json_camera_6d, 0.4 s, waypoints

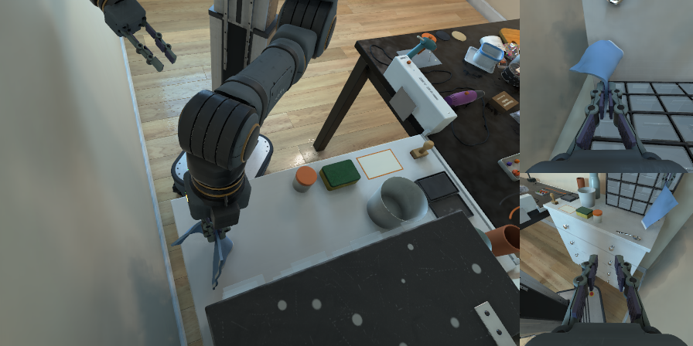R -232 -274 653, 65 73 19, -61 66 -45, 29. L -73 96 454, -14 61 78, 92 -20 33, 4. Camera 1450, 13 -47 -87
{"right": {"position": [-0.232, -0.274, 0.653], "rotation": [0.450, -0.180, -0.875, -0.608, 0.655, -0.448], "gripper": 0.029}, "left": {"position": [-0.073, 0.096, 0.454], "rotation": [-0.353, -0.769, 0.533, 0.924, -0.199, 0.326], "gripper": 0.004}}

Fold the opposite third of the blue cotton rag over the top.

{"right": {"position": [-0.232, -0.274, 0.653], "rotation": [0.450, -0.181, -0.874, -0.609, 0.654, -0.449], "gripper": 0.029}, "left": {"position": [-0.037, 0.095, 0.482], "rotation": [-0.357, -0.761, 0.541, 0.879, -0.078, 0.471], "gripper": 0.006}}
